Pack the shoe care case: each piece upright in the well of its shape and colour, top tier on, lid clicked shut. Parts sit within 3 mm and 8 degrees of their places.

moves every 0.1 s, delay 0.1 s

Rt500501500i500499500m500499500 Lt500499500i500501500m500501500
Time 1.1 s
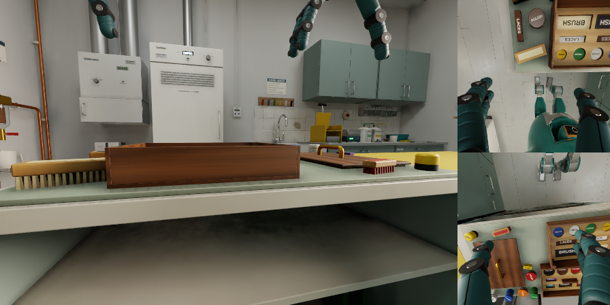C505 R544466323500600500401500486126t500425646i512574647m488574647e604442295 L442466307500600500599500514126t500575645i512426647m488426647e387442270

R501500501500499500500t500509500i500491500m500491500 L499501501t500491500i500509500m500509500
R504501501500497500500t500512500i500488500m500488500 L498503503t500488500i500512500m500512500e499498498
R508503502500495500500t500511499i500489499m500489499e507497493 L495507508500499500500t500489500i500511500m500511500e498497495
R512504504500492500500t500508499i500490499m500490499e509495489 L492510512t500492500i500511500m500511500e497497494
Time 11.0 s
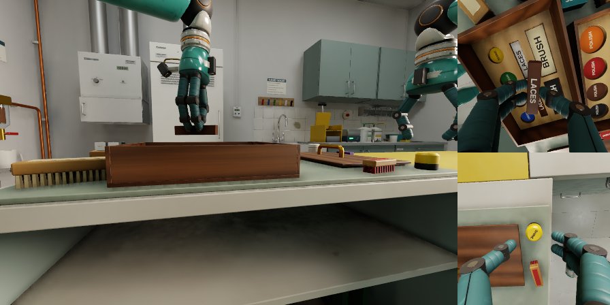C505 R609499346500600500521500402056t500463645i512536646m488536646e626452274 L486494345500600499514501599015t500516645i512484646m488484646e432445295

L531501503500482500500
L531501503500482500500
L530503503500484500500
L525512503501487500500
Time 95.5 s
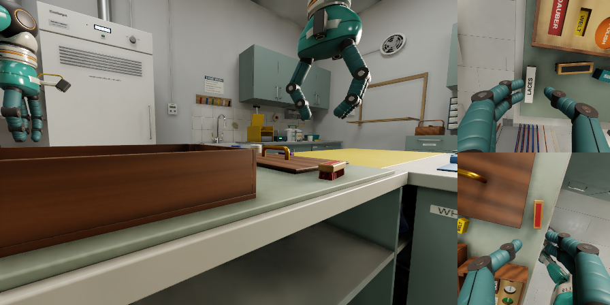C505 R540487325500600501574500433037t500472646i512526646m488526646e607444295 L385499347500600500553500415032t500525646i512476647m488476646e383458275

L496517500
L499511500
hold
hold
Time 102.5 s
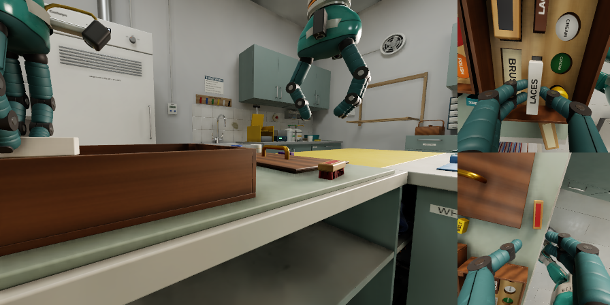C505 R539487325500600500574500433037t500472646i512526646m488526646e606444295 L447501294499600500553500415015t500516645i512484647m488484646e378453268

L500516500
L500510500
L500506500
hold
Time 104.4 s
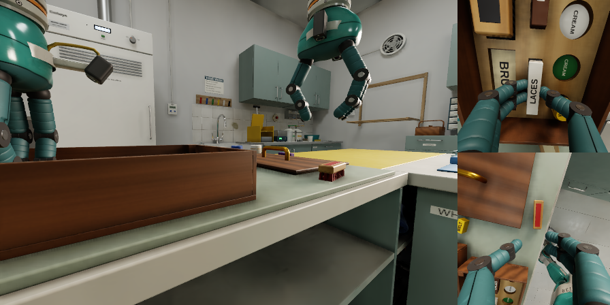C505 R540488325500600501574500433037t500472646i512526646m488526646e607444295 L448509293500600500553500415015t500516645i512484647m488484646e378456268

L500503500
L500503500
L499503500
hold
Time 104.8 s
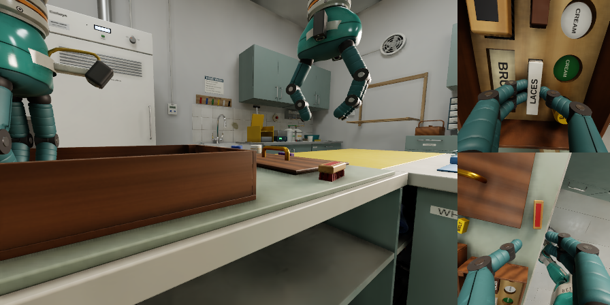C505 R540488325500600501574500433037t500472646i512526646m488526646e607444295 L448510293500600500553500415015t500516645i512485646m488484646e378457268

L500500500
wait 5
Lt500493498i500506498m500506498
Lt500498499i500502499m500502499
Lt500501500i500499500m500499500
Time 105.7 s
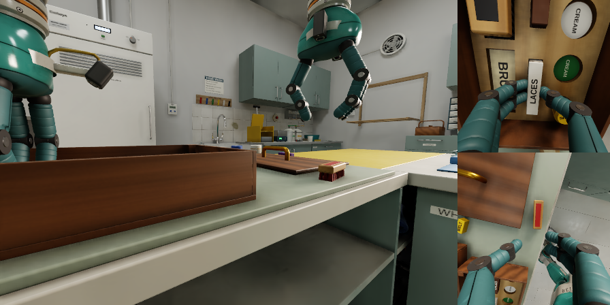C505 R540488325500600501574500433037t500472646i512526646m488526646e607444295 L448510293500600500553500415016t500517645i512484647m488484646e378457268

Lt500502500i500498500m500498500
Lt500503500i500497500m500497500
Lt500504500i500496500m500496500
Li500496500m500497500
hold
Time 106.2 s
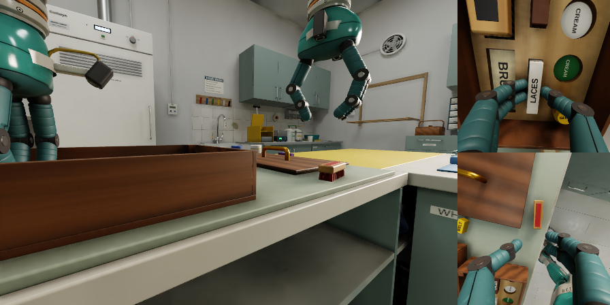C505 R540488325500600501574500433037t500472646i512526646m488526646e607444295 L448510293500600500553500415023t500521645i512481647m488480647e378457268

Li500499500
hold
hold
L500496499
L500492499
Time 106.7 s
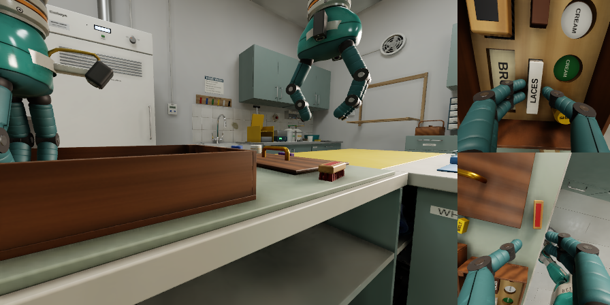C505 R540488325500600501574500433037t500472646i512526646m488526646e607444295 L448509293500600500553500415026t500522645i512479647m488479647e378457268

L500485500i500499500
L499478502t500504500i500496500m500496500
L497471506t500513500i500487500m500488500
L492470510t500520500i500480500m500480500
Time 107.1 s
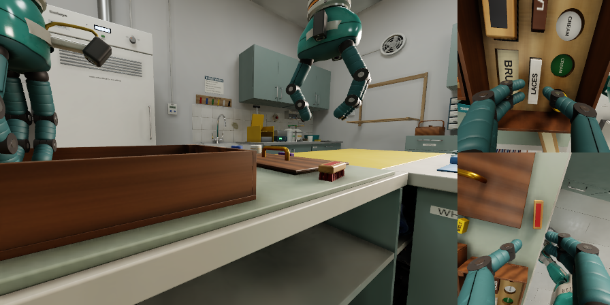C505 R540488325500600501574500433037t500472646i512526646m488526646e607444295 L447500294500600500553500415035t500527646i512475647m488475647e378453268

L483479517500498500500t500525500i500475500m500475500
L475491524500497500500
L471497527500497500500
L470499528500497500500e495501493
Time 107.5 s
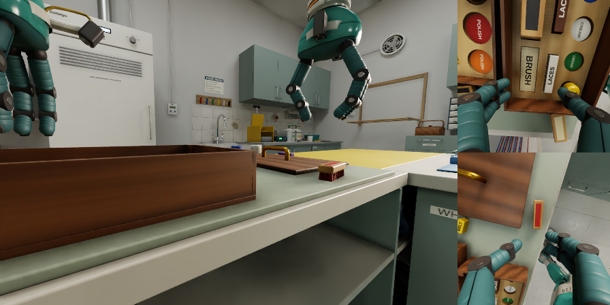C505 R539488325500600501574500433037t500472646i512526646m488526646e607444295 L437494304500600500556500417082t500550646i512451647m488451647e376453265

L470501529500497500500e496500494
L470501529501497501500
L470500528501497501500
L470500528500497501500
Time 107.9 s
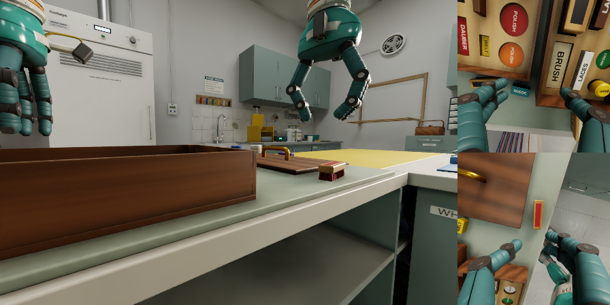C505 R540488325500600501574500433037t500472646i512526646m488526646e607444295 L424494317500600500560500420084t500551646i512450647m488450647e375453263

L470501529500497500500
L471501529501497500500
L472503528501497501500
L475507525501497501500
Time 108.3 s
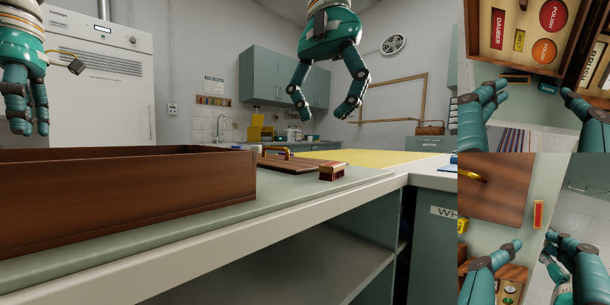C505 R540488325500600501574500433037t500472646i512526646m488526646e607444295 L411495329500600499563499423084t500551646i512450647m488450647e377455266

L483514516
L492519508
L498516503
L500510501
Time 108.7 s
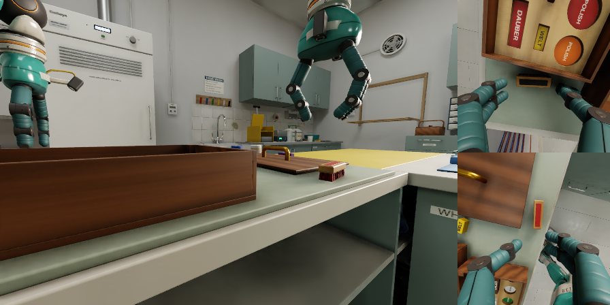C505 R540488325500600501574500433037t500472646i512526646m488526646e607444295 L406501334500600500565500424084t500551646i512450647m488450647e377458267

hold
L500501499
hold
hold
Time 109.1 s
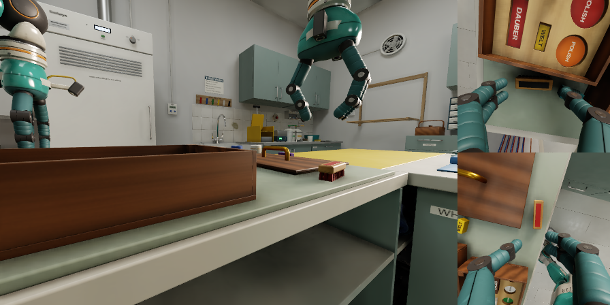C505 R540488325500600501574500433037t500472646i512526646m488526646e607444295 L407502334500600500565500424084t500551646i512450647m488450647e377458267

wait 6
L500502500
L500503500
L500504500
L500505500
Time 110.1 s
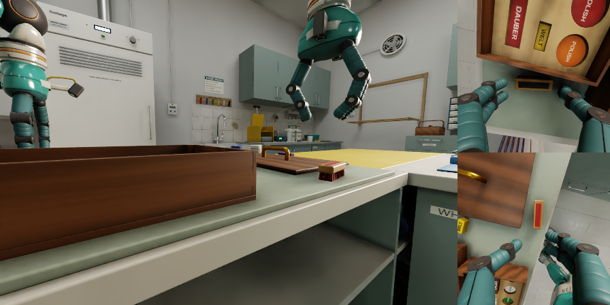C505 R540488325500600501574500433037t500472646i512526646m488526646e607444295 L407504334500600500565500424084t500551646i512450647m488450647e376459267

L500506499
L500506499
L500505500
L500505500
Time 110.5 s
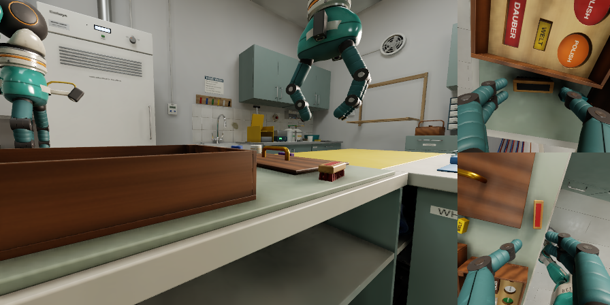C505 R540488325500600501574500433037t500472646i512526646m488526646e607444295 L406506334500600500565500424084t500551646i512450647m488450647e376460267

L500506500
L500506500
L500505500
L500505500
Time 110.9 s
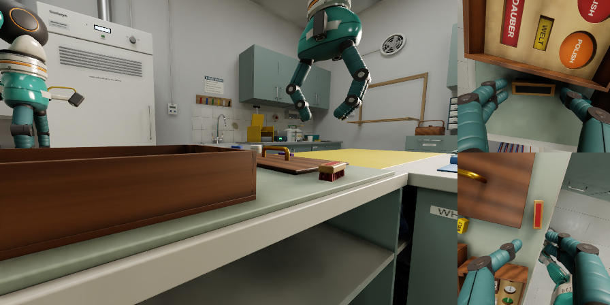C505 R540488325500600501574500433037t500472646i512526646m488526646e607444295 L407508334500600500565500424084t500551646i512450647m488450647e376461266

L500505500
L499505500
hold
L500501500
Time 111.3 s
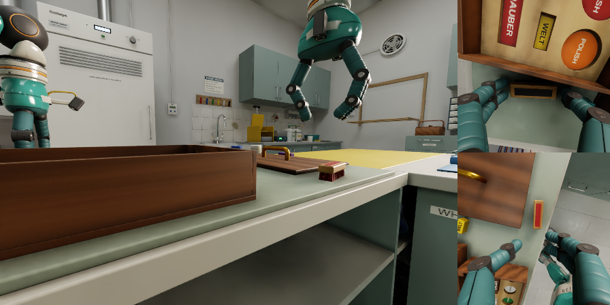C505 R540488325500600501574500433037t500472646i512526646m488526646e607444295 L406510334500600500565500424084t500551646i512450647m488450647e376461266

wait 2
L500501499
L500502499t500493500i500504500m500504500
Li500505500m500505500
Li500505500
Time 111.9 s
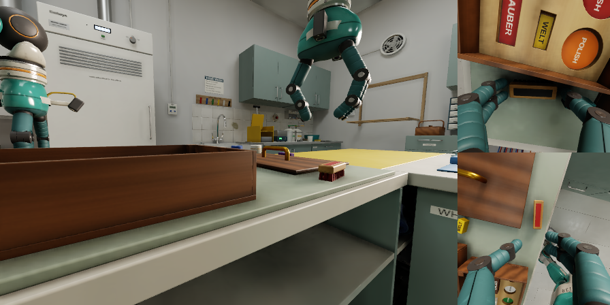C505 R540488325500600501574500433037t500472646i512526646m488526646e607444295 L406511333500600500565500424079t500548646i512452647m488452647e375462266

Lt500499500i500505500m500505500
Li500505500m500505500
Lt500499500i500505500m500505500
Lt500503500i500501500m500501500
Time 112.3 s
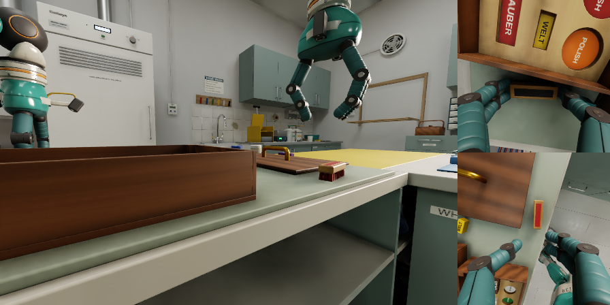C505 R540488325500600501574500433037t500472646i512526646m488526646e607444295 L406511333500600500565500424072t500546646i512457647m488457647e375462266

Lt500498500i500501500m500501500
Lt500493500i500504500m500504500
Lt500490499i500507499m500507499
Lt500492499
Lt500491499i500509499m500509499
hold
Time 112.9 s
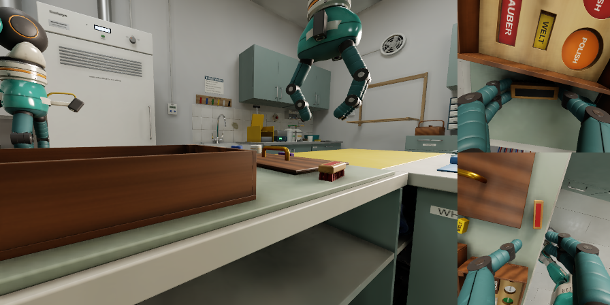C505 R540488325500600501574500433037t500472646i512526646m488526646e607444295 L406511334500600500565500424070t500545645i512459646m488459646e375462266

hold
L500497500
L500493500
L500488500
L500484500e502491501
